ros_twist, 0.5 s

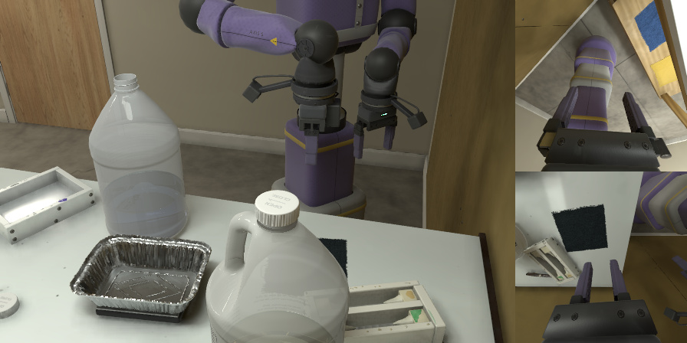R 335 -261 1046, 0 0 -100, -80 60 0, 26. L 225 -28 942, 0 0 -100, 0 -100 0, 68. Camera 922 -674 1428, -76 41 -50, 48 88 -2

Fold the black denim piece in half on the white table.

right_twist: {linear: {x: 0.000, y: -0.001, z: -0.094}, angular: {x: 0.00, y: 0.00, z: 0.00}}
right_gripper: {position: 0.026}
left_twist: {linear: {x: -0.001, y: -0.001, z: -0.093}, angular: {x: 0.00, y: 0.00, z: 0.00}}
left_gripper: {position: 0.068}
